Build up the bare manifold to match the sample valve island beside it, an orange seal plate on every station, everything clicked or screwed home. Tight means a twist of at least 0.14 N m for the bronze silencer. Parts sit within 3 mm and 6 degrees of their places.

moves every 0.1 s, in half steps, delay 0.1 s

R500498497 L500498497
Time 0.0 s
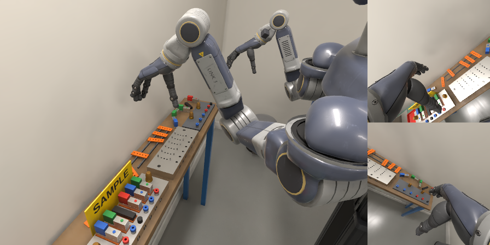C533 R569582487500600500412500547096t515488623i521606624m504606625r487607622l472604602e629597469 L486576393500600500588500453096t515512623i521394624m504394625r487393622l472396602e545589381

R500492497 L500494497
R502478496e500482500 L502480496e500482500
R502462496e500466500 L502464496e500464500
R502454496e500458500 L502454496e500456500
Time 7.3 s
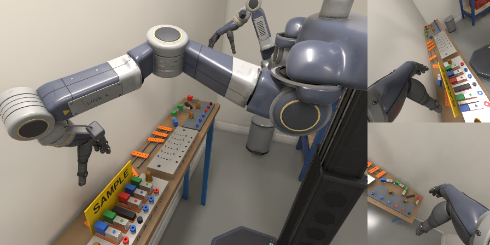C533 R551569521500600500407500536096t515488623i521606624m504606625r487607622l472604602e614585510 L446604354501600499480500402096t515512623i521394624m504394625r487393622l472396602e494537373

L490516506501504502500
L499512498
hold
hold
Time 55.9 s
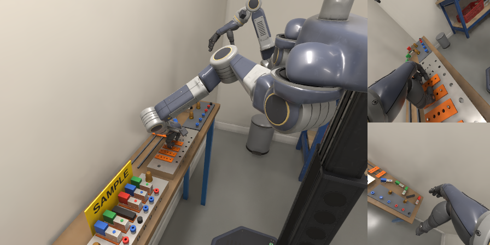C533 R551569521500600500407500536096t515488623i521606624m504606625r487607622l472604602e613585510 L496646433503599515458515411010t517471606i518436608m507455565r490458557l478459552e540556416

Lt499505500i499495500
Lt499506502i499495500m500501502r500500502l500500502
Lt500506501m500501505r500500503l501502503
Lm500501507r500500504l501502503
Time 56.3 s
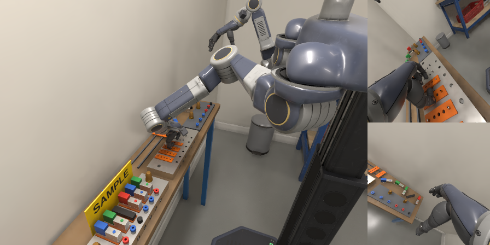C533 R552570521500600500407500536096t515488623i521606624m504606625r487607622l472604602e613585510 L496646433503599515458515411017t516475606i517431608m507456567r490458559l478459554e540556416

Lt501505500r500502506l500501502
Lm500500504r500502504l500500502
L499500494t500505501i500499499r500502503l500500502
L497486499t500505501r500500502
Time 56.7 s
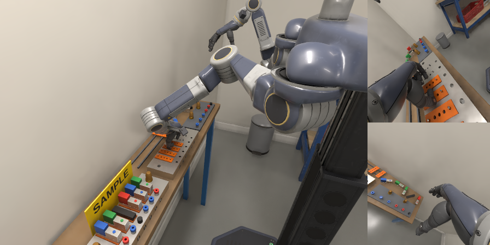C533 R551570521500600500407500536096t515488623i521606624m504606625r487607622l472604602e613585510 L496645433503599514458514410021t517479606i517430608m507456573r490460565l478460557e540556416

L492472509500498500500m500500501l500500502
L473474538499496503500t500499500
L454486565497494506500t500496500l500500502
L444496576495494507500l501500501e476508495
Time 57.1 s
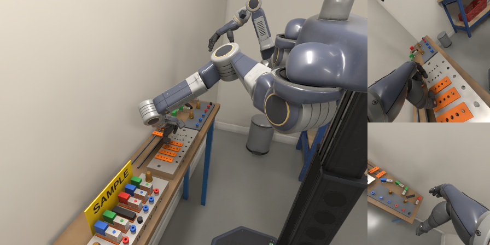C533 R551569521500600500407500536096t515488623i521606624m504606625r487607622l472604602e613585510 L490641441501599513460512409021t517479606i517429607m507456574r490460566l478461558e540555416

Re497500499 L444504576495492507500e469516490
L452510564l501500501e470524487
L465518548498496504500
L483524523499496503500
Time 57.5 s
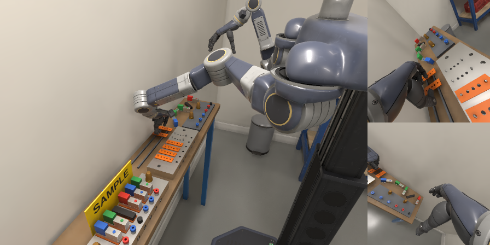C533 R551570521500600500407500536096t515488623i521606624m504606625r487607622l472604602e613585510 L479644456497600509463507407019t517477606i517429607m507456574r490460566l479461560e533560414

L496524505
L502514499
hold
hold
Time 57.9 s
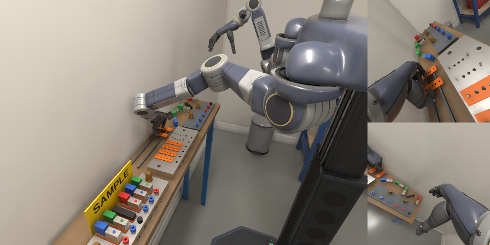C533 R551569521500600500407500536096t515488623i521606624m504606625r487607622l472604602e613585510 L479647457496599509464507407019t517477606i517429607m507456574r490460566l479461560e532562413

hold
L498512497
L498526497
L500526496
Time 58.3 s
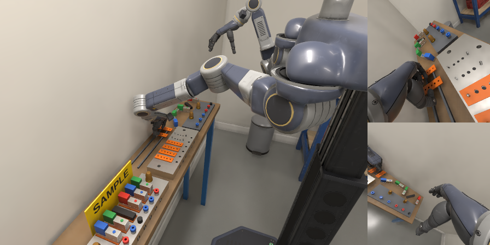C533 R551569521500600500407500536096t515488623i521606624m504606625r487607622l472604602e613585510 L478651457496599509464507407019t517477606i517429607m507456574r490460566l479461560e531565413

L501518497
L502508499
hold
hold
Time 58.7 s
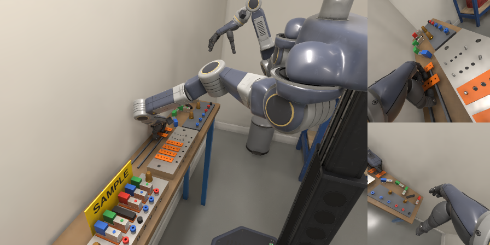C533 R551569521500600500407500536096t515488623i521606624m504606625r487607622l472604602e613585510 L478653457496599509464508407019t517477606i517429607m507456574r490460566l479461560e531566412

Lt500496500i500504500
Lt501495500
Li501505500
Li500505500
Lt500499500i500505500
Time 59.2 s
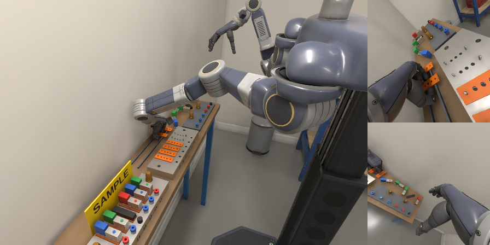C533 R551570521500600500407500536096t515488623i521606624m504606625r487607622l472604602e613585510 L478653457496599509464508407012t518472606i518435607m507456574r490460566l479461560e531566412

Lt500498500i501505500
Lt499501500i500501500
Lt500498499i500502499m500500498r500500498l500500498
Lt500498498i500502498m500500497r500500497
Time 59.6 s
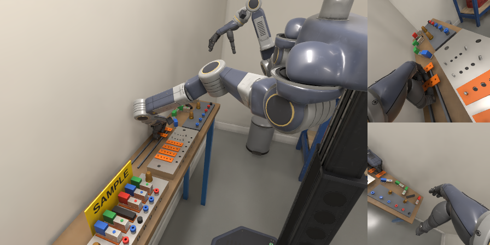C533 R551569521500600500407500536096t515488623i521606624m504606625r487607622l472604602e613585510 L478653457496599510464508407010t517472606i518437608m507456573r490460565l479461559e531566412

Lt501495498i501504498m500500497l501500497
Lm500500497r500500497
L501496497t500497499i501505499m500500497r500500497l501500498
L501478497m500500497l500500498
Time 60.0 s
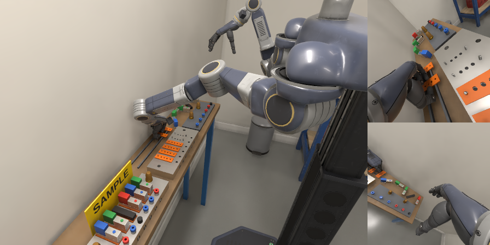C533 R551569521500600500407500536096t515488623i521606624m504606625r487607622l472604602e613585510 L478653457496599510464508407009t518471606i518436608m507456570r490460562l479460556e531566412

L506460494m500500497r500500497l500500498e509470508
L524446482496500498500e525454516
L542444465493500495500i501505497m500500497r500499498l500499498e541454520
L560460452492500493500e551458521
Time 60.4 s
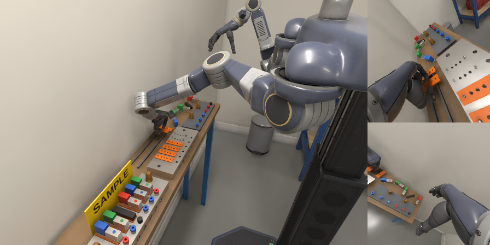C533 R551570521500600500407500536096t515488623i521606624m504606625r487607622l472604602e613585510 L483642453498600507464506407009t518470606i518436609m507456566r490460559l479460554e537557415

L571480443489500493500e553470516
Re501498497 L566492446489500493500m500499499r500499499l500499499e545480511
L554500453491500492500e529490506
L535508469494502494500
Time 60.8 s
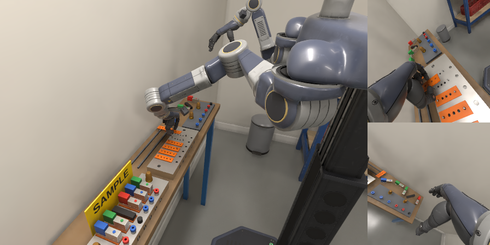C533 R552570521500600500407500536096t515488623i521606624m504606625r487607622l472604602e613585510 L497640442503600500465501406009t518470606i518436608m507455564r490458558l478459553e547552418

L518512483496502498500
L507508492
L502502496499500498500
hold
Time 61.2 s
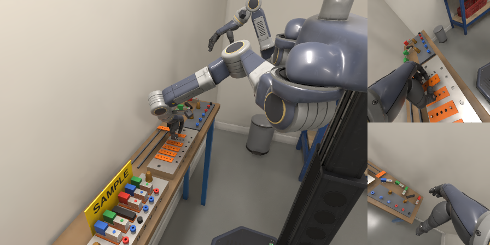C533 R551569521500600500407500536096t515488623i521606624m504606625r487607622l472604602e613585510 L499642440505600498464500407009t518470606i518436608m507455564r490458558l478459552e548553419

hold
L501502497507500501500
L501504497514502501500
L501504495517502502500
